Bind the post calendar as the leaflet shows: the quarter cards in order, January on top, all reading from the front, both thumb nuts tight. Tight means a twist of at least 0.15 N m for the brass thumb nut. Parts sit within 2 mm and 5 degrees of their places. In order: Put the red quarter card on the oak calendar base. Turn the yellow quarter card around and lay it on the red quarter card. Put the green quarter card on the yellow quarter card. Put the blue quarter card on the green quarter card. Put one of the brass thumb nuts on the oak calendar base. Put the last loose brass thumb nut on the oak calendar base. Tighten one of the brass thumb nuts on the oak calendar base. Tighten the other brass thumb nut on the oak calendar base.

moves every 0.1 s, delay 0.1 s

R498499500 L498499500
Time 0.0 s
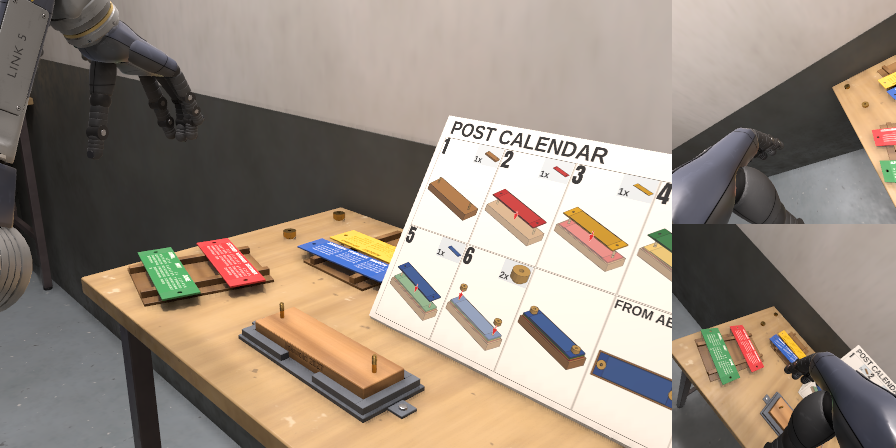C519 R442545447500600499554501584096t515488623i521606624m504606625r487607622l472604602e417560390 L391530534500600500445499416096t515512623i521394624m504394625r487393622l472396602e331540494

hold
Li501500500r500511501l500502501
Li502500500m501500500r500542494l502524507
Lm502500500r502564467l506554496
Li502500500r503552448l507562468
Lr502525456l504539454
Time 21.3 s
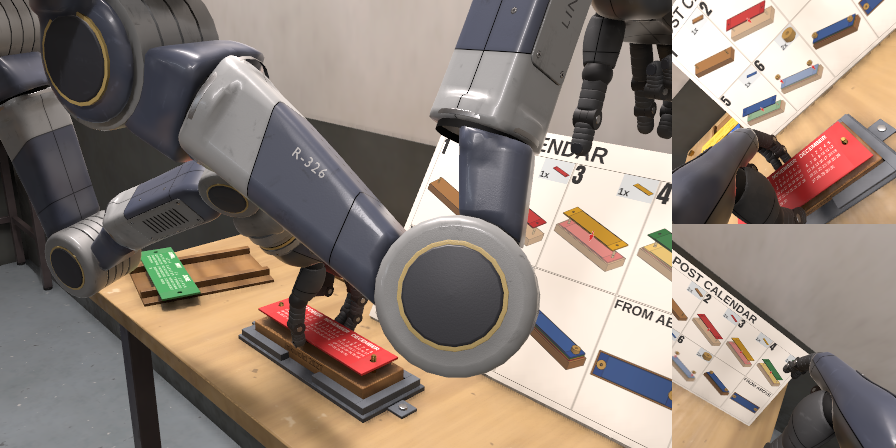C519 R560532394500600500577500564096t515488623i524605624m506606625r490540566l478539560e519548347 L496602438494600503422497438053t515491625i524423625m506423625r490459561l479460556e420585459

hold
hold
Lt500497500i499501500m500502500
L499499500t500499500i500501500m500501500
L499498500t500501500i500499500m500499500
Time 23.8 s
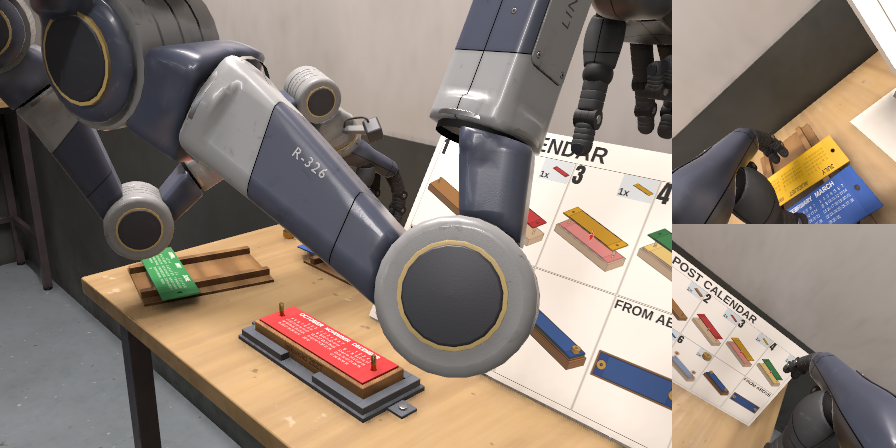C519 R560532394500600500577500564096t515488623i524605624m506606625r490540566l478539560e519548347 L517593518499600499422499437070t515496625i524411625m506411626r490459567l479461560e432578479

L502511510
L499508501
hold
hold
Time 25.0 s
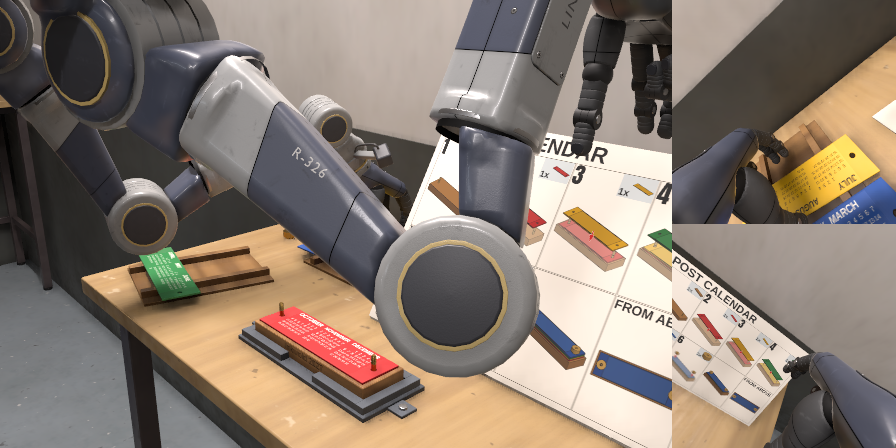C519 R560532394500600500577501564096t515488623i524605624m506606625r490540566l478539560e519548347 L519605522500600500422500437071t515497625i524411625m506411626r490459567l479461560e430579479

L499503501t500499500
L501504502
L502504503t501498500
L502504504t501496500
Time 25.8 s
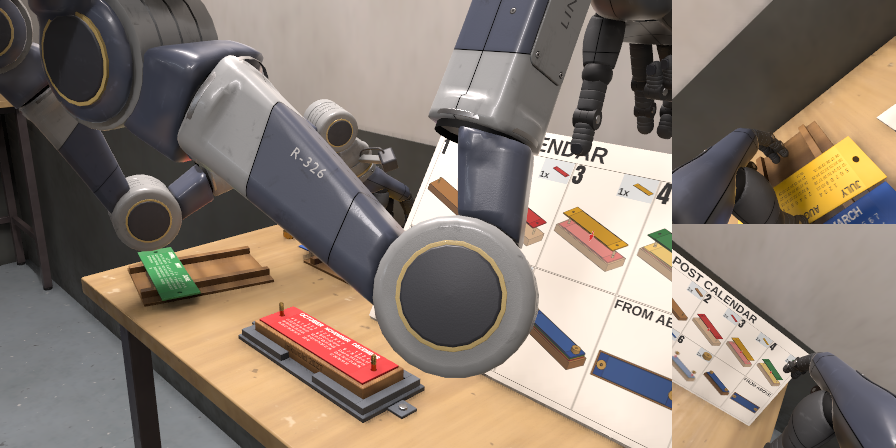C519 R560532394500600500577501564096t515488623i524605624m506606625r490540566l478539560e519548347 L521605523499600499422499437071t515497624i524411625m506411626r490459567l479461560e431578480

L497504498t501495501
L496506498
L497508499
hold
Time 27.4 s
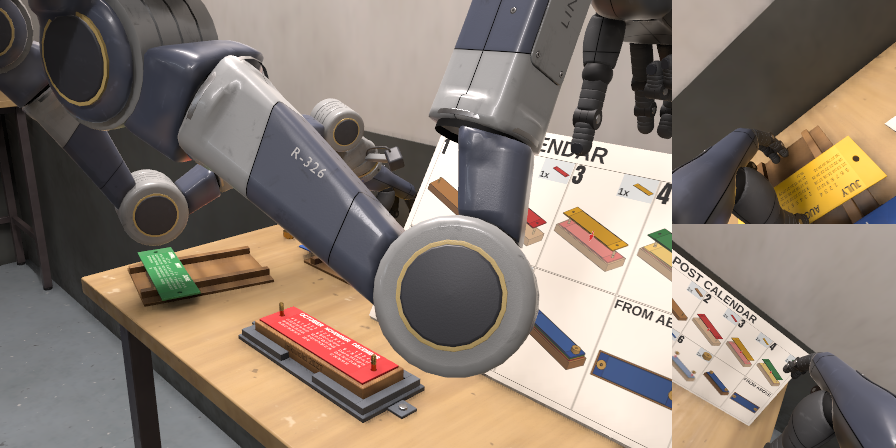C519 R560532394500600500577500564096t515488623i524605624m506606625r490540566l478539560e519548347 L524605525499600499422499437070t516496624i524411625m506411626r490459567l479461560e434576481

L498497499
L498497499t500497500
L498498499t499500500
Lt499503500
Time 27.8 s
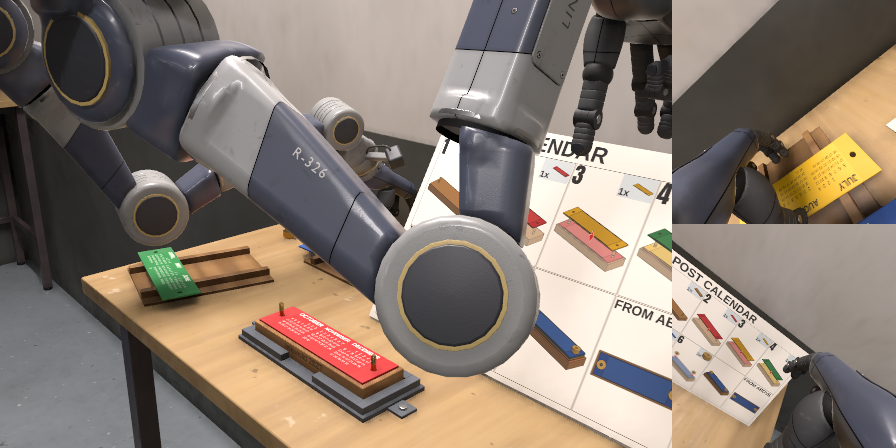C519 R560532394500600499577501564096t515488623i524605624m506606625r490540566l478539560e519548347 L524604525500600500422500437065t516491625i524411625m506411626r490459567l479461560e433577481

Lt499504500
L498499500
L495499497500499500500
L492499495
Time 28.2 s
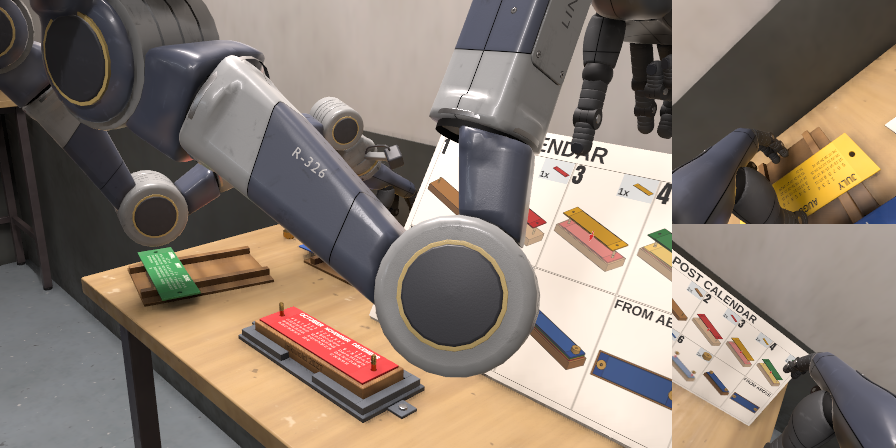C519 R560532394500600500577501564096t515488623i524605624m506606625r490540566l478539560e519548347 L523604524500600500422500437069t515495625i524411625m506411626r490459567l479461560e433577481

L492501494500499500500
L494503496
L496506498
L497507500
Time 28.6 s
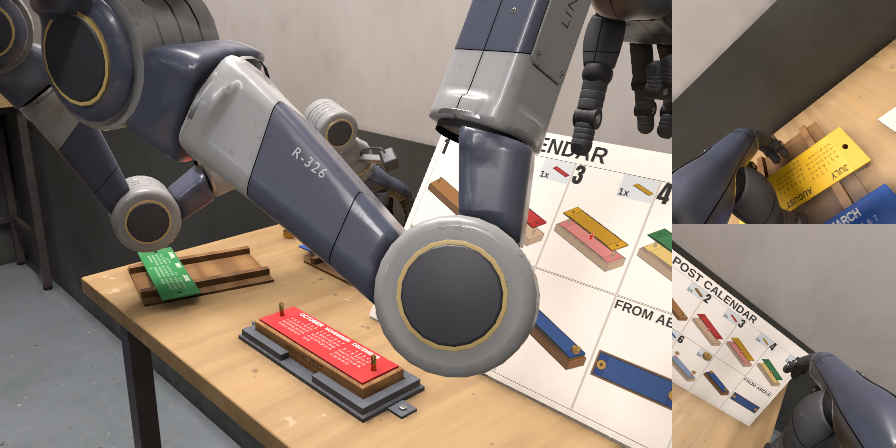C519 R560532394500600500577500564096t515488623i524605624m506606625r490540566l478539560e519548347 L521605523500600500423500436069t515495625i524411625m506411626r490459567l479461560e431579479

L498505501
L499502501499499499500
L499500500
L498499500500500500500
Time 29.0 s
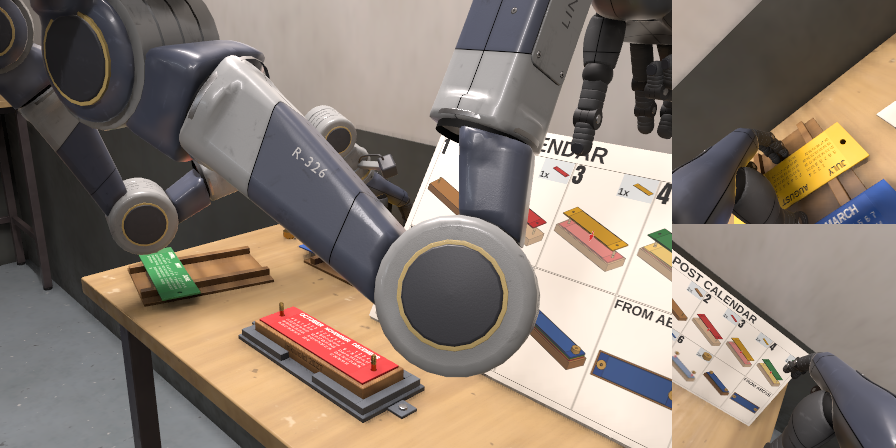C519 R560532394500600500577501564096t515488623i524605624m506606625r490540566l478539560e519548347 L521607523500600499423500436069t515495625i524411625m506411626r490459567l479461560e430579479

hold
L499499500t500496500i500505500m500504500
L499499500i500506500m500505500
Lt500496500m500505500
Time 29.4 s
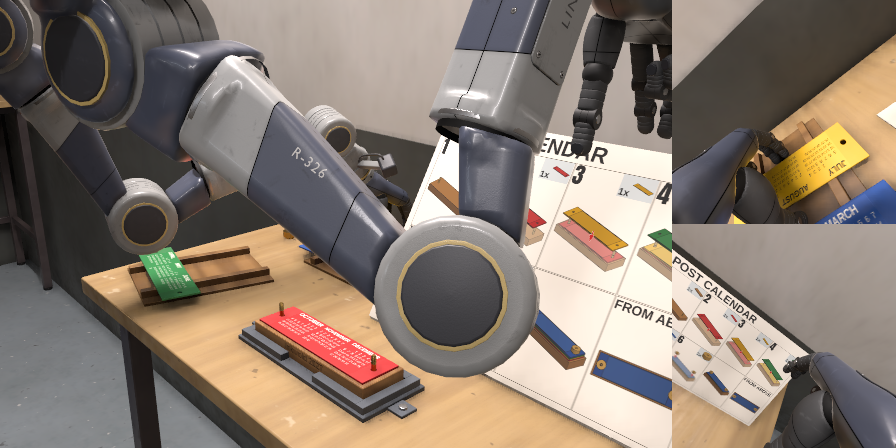C519 R560532394500600500577501564096t515488623i524605624m506606625r490540566l478539560e519548347 L521607523500600499423499436062t515492625i524415625m506415626r490459567l479461560e430579479

L498498500t500496500i500505500m500505500
Lt500496500i500505500m500505500
Lt500496500i500505500m500505500
Lt500496500i500505500m500505500
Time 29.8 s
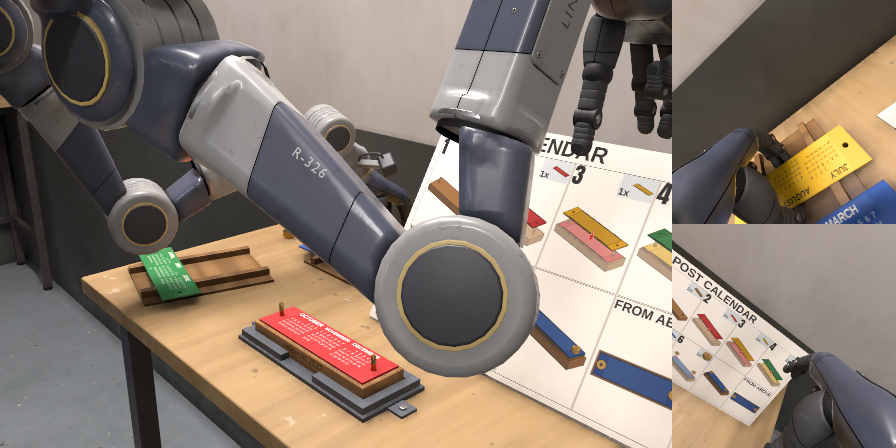C519 R560532394500600500577501564096t515488623i524605624m506606625r490540566l478539560e519548347 L521607523500600499423500436054t515489625i524420625m506420626r490459567l479461560e430579479

L499500500t499500500i499500500m500501500
Lt500496500i499501500m500501499r500500498l500500499
Lr500500497l500500498
Lm500502500l500500497
Li500502500m500502500r500500497
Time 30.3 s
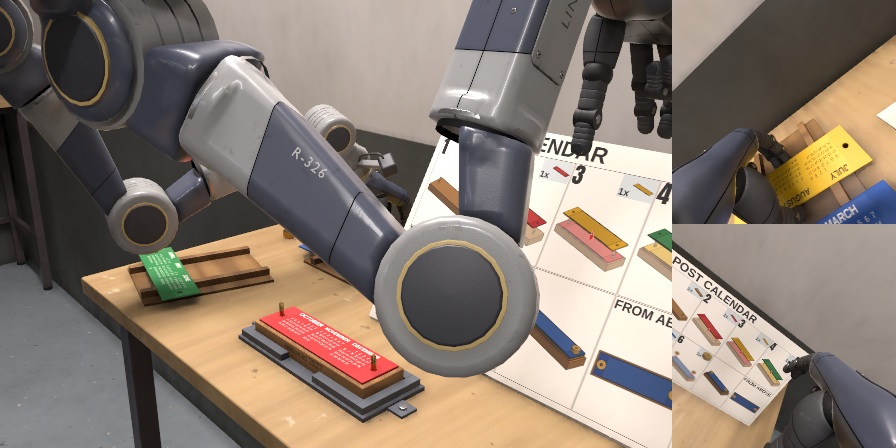C519 R560532394500600500577500564096t515488623i524605624m506606625r490540566l478539560e519548347 L521607523500600499423499436053t515489625i523420625m506420626r490459563l479460557e430579479

Ll500500498
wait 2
L498498500
L499495500
L499487500
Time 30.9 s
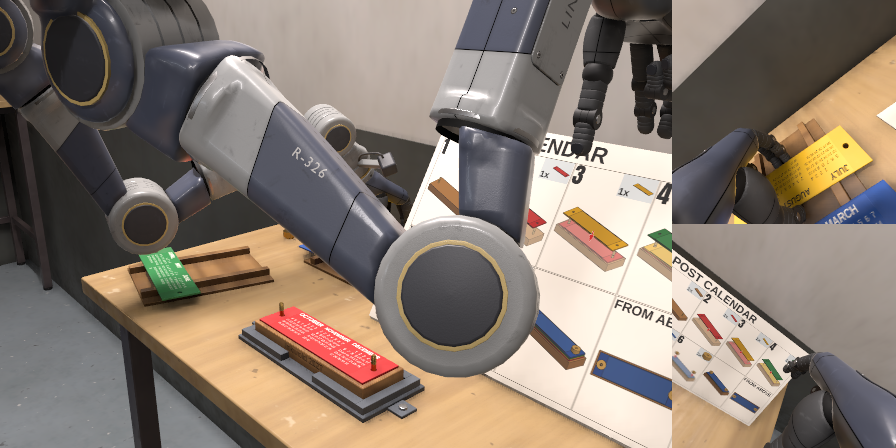C519 R560532394500600500577501564096t515488623i524605624m506606625r490540566l478539560e519548347 L521606523500600499423499436053t515489625i523421625m506420625r490459562l478460556e430579479

L499478499
L496471496500502500500
L492470490500505500500
L482478478500510500500
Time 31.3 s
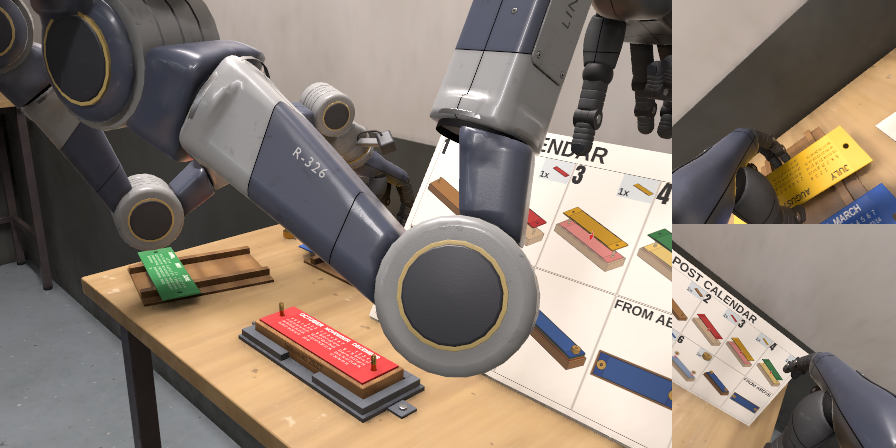C519 R560532394500600500577501564096t515488623i524605624m506606625r490540566l478539560e519548347 L519594519500600500420500440053t515489625i523421625m506420625r490459562l478460556e432578480

L471489465500516500500
L464495458500519500500
L463497457501519501500
L465499457501519501500
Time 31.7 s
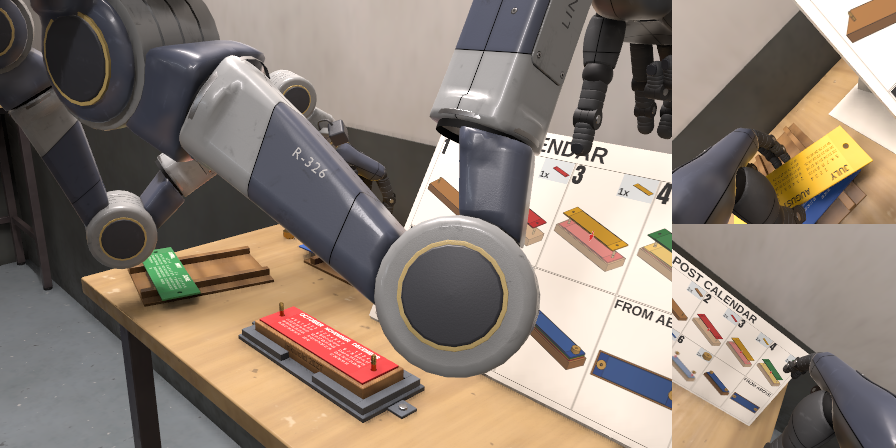C519 R560532394500600500577501564096t515488623i524605624m506606625r490540566l478539560e519548347 L506592504500600501408500461053t515489625i523421625m506420625r490459562l478460556e420584475

L468500457500520501500
L467501456500522501500
L466502455500524501500
L467502454500528501500
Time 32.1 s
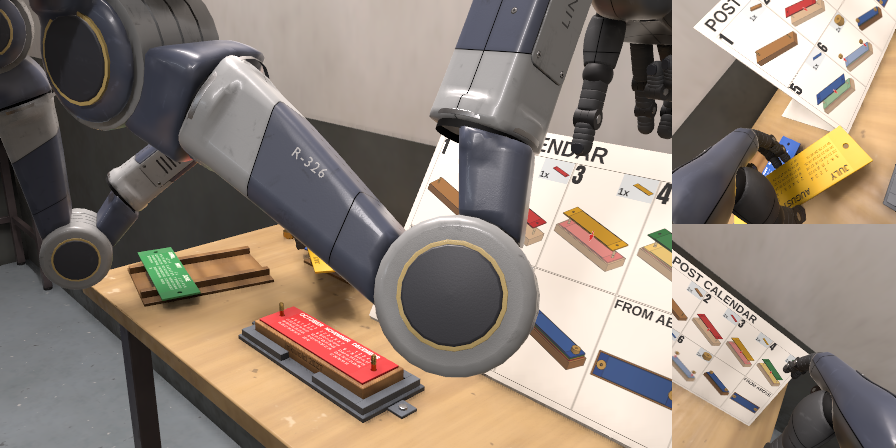C519 R560532394500600500577501564096t515488623i524605624m506606625r490540566l478539560e519548347 L492592484500600502400500492053t515489625i523421625m506420625r490459562l478460556e407589469

L470501453500534500500
L477501452500541500500
L484501453501547500500
L493500458501551500500
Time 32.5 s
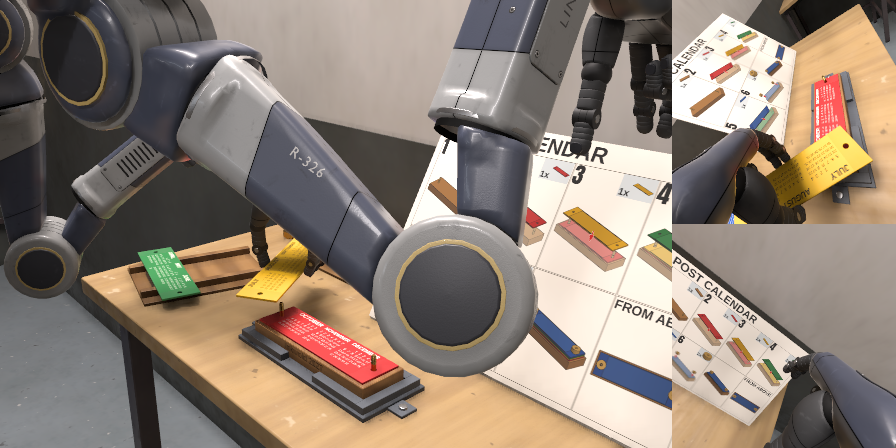C519 R560532394500600500577500564096t515488623i524605624m506606625r490540566l478539560e519548347 L481592464502600504413500550053t515489625i523421625m506420625r490459562l478460556e401589467

L500498464500552500500
L506498471500552499500
L510499476500552499500
L513500477500552499500
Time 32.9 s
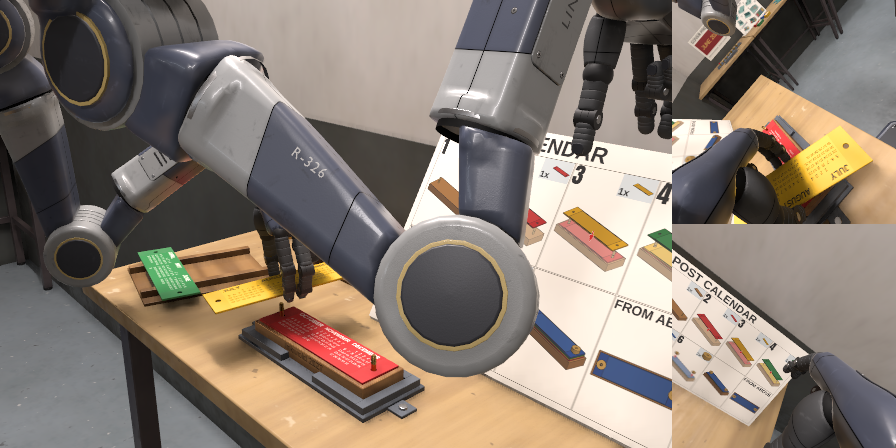C519 R560532394500600499577501564096t515488623i524605624m506606625r490540566l478539560e519548347 L485592449506600502484499599053t515489625i523421625m506420625r490459562l478460556e417586473

L515499478499552499500
L516499479499550498500e549469521
L516499482499547498500e548462529
L513499487499540499500e543460524
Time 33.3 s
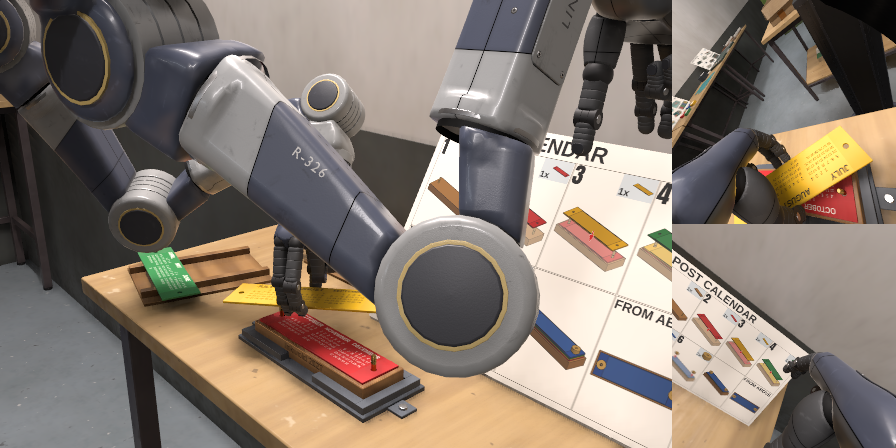C519 R560532394500600500577500564096t515488623i524605624m506606625r490540566l478539560e519548347 L492592441507600497555499583053t515489625i523421625m506420625r490459562l478460556e439573482

L510499489499532499500e535463514
L507502491499521499500e523474505
L503504495499511500500e513486501
L500503498499505500500
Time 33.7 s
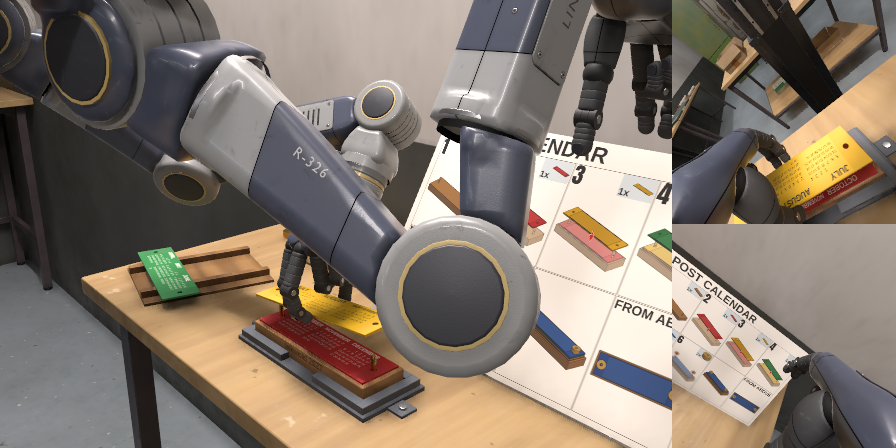C519 R560532394500600500577500564096t515488623i524605624m506606625r490540566l478539560e519548347 L495593437506600494576500565053t515489625i523421625m506420625r490459562l478460556e449561486

hold
hold
hold
L498503500500500499500
L497507499e499499503
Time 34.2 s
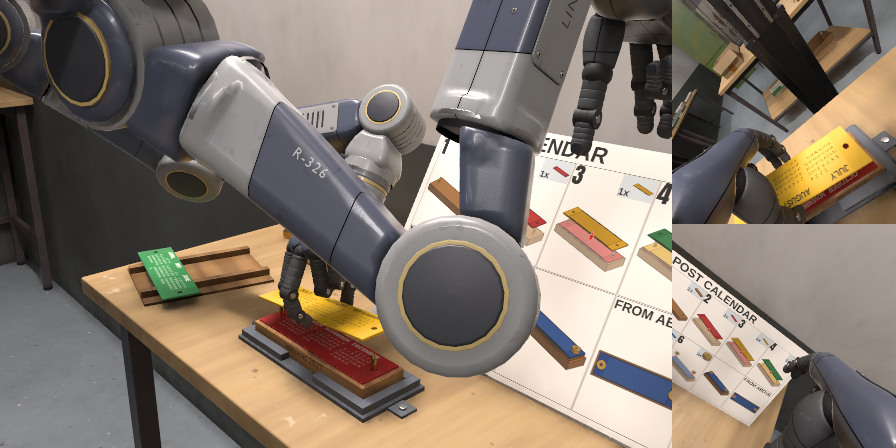C519 R560532394500600499577501564096t515488623i524605624m506606625r490540566l478539560e519548347 L495593437506600493577500564053t515489625i523421625m506420625r490459562l478460556e449561486

L497507499e500497505
L498504500e501496505
L499503500500499500500e501497504
L499502500e501497504
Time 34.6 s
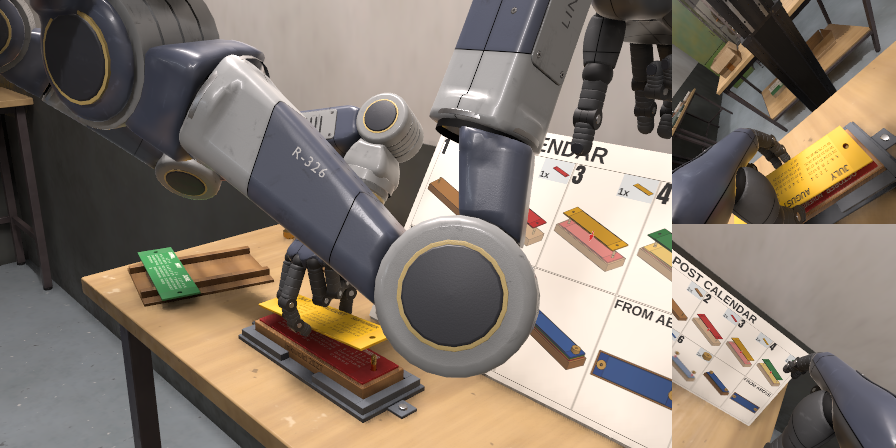C519 R560532394500600500577500564096t515488623i524605624m506606625r490540566l478539560e519548347 L495596437506600493576499565053t515489625i523421625m506420625r490459562l478460556e449560488

L498501500e502496504
L499501500500501500500e502495503
L498501501
L497501501500500500500
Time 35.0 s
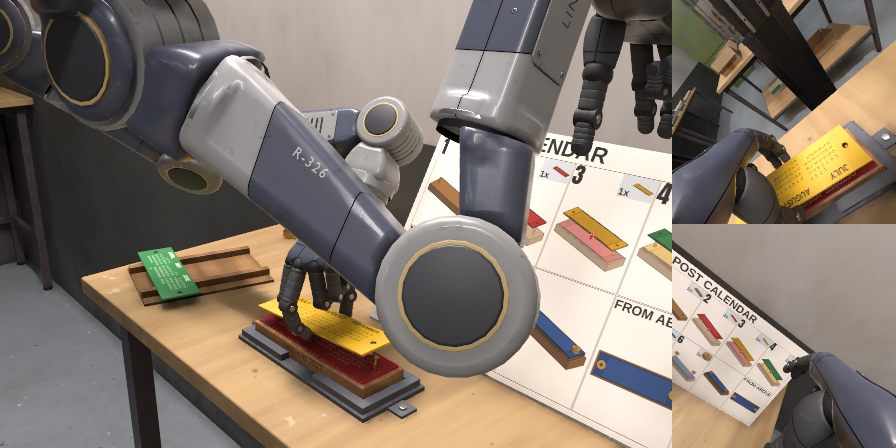C519 R560532394500600500577501564096t515488623i524605624m506606625r490540566l478539560e519548347 L495597437506600494577499564053t515489625i523421625m506420625r490459562l478460556e450559489

L497501500500499499500
L498500499
L499500499500499500500
L500501499
